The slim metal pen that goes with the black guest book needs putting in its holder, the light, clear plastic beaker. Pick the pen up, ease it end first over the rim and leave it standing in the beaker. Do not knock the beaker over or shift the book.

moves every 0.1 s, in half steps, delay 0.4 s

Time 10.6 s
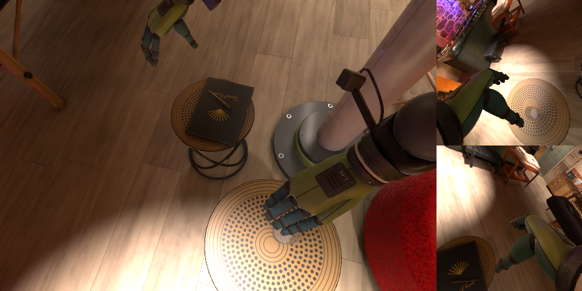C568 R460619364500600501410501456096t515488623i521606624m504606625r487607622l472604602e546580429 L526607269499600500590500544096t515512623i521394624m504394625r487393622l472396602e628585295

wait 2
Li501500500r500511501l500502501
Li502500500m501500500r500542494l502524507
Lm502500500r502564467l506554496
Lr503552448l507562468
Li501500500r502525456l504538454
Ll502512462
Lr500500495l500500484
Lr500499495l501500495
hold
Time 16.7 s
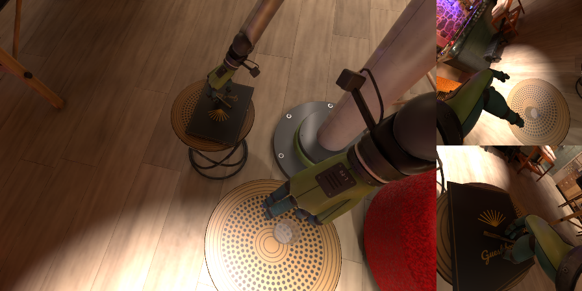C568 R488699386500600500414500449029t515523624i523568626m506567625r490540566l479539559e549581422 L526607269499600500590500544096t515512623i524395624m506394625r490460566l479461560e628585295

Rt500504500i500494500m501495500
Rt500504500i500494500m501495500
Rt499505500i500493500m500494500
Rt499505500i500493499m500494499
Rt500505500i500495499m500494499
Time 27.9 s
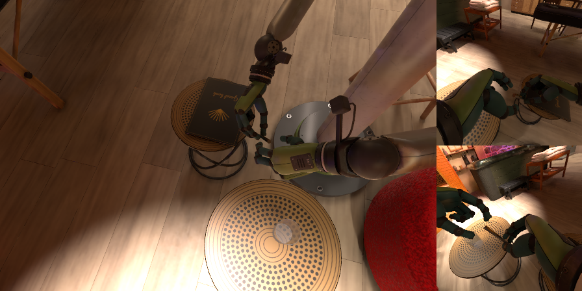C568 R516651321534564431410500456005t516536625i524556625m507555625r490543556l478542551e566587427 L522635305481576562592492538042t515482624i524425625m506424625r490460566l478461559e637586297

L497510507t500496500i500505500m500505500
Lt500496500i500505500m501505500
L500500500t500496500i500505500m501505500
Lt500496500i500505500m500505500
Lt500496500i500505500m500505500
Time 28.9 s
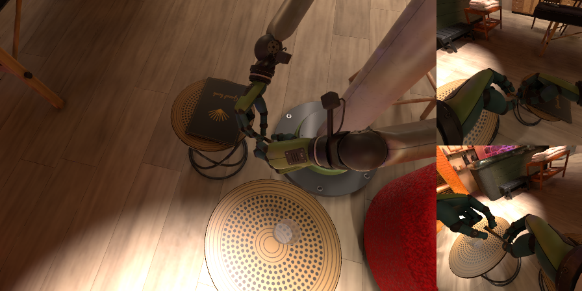C568 R516651321534564431410500456005t516536625i524556625m507555625r490543556l478542551e566587427 L520639309480577561592493539014t515469624i524440626m506439625r490460566l478461559e635587301

Lt500496498i499503498m500502498
Lt501490497i499503498m499505497r500500497l501500498
Lt502486494i498504497m499509495
Lt501489496i499502499m499508497r500500497l501499497
Rt501511497i498495499m499494498 Lt501492497r500500497
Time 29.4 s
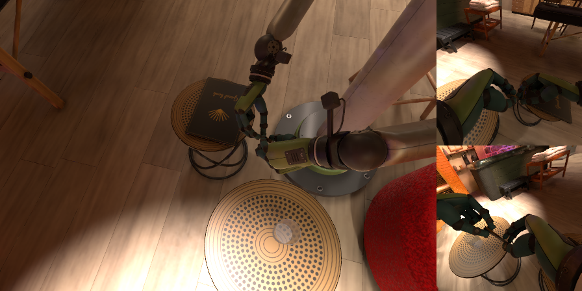C568 R516651321534564431410500456005t516536625i524556625m507555625r490543556l478542551e566587427 L520639309480577561592493539005t515465625i524447626m507443626r490460566l478461559e635587301

Rt500503499i499498499m500498499 Lt501492498r500500497l501500498
Rt500499500i500500499m500501500 Lt501491497i500503499m500509496r500500497l500500498
Rt500498500i501501499 Lr500500497l500500498
Rt500498500i500502500m500502499 Lt500490497l500500498
Rt500498499i500503500m500502499 Lr500499497l500499498
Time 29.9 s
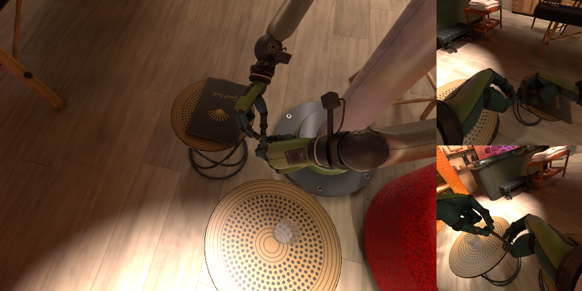C568 R516651321534564431410500456005t516536625i524557626m506556626r490543556l478542551e566587427 L520639309480577561592493539002t515462624i523449625m506443626r490460562l479460556e635587301

Rt500495500i500506501m500508500r500499502l500499501
Rt499490500i500511500m500513500r500498503l500499503 Lt498489496l500499498
Rt499486500i500515500m500516500r500497505l500498506 Lr500499499
Rt499488500i500513500m500513500r500498506
Rl500499502 Li499503499r500499499l500499499
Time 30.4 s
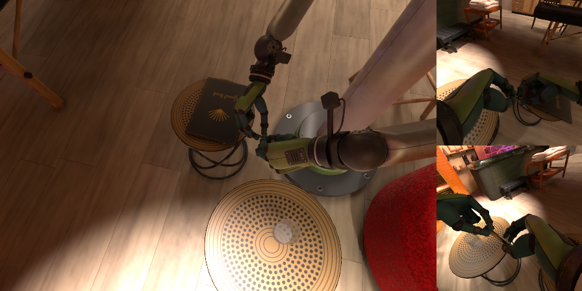C568 R516651321534564431410500456011t516532624i524560625m507558625r490543556l478542551e566587427 L520639309480577561592493539000t517462624i524449625m506445625r490460558l478459553e635587301

Rr500500504l501500502
Ri499501500 Lt498489496r499499499
Rr500500502 Lt497488496r499498499
Rl500500502
Lm499508496r500499500
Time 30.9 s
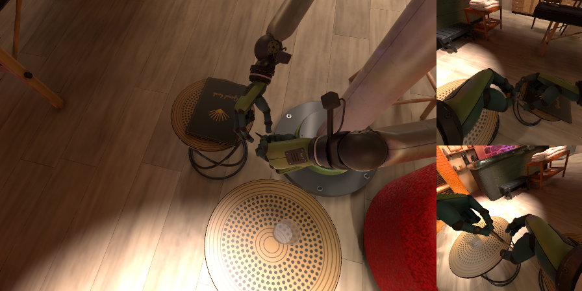C568 R516651321534564431410500456044t515517624i524576625m507576625r490540563l478539556e566587427 L520639309480577561592493539000t517462624i524449625m506444625r490458557l478458551e635587301

hold
hold
R499498502 L501500498
R497494507 L505498489
R491488516 L511498474
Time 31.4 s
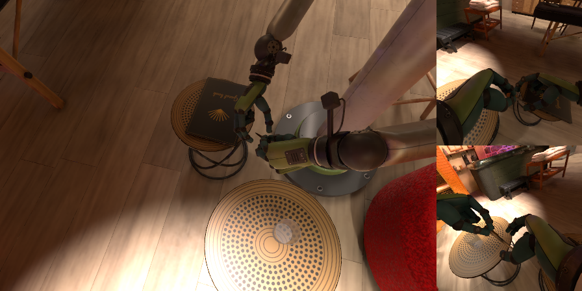C568 R516651321534564431410500456045t515517624i523577625m507577625r490540566l478539559e566587427 L520639309480577561592493539000t517461624i524449625m506444625r490457556l478458551e635587301

R485480531 L522496453498500499500
R479476541 L528494432
R476478548 L531494415494500500500
R476482548 L526498411490500498500t496489496
R475484550 L527498405488500497500
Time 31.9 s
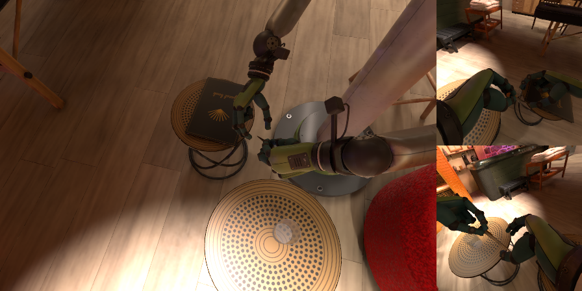C568 R514649325534564431410500456045t515517624i523577625m507577625r490540566l478539559e566586431 L522639303480577560592493539000t517461624i524449625m506444625r490457556l478458551e637586297

R476486546 L527500405486500496500
R484490534 L524500406486500496500
R489492521 L523500403486498496500
R494496508 L525500404486498496500
L525500409486500496500
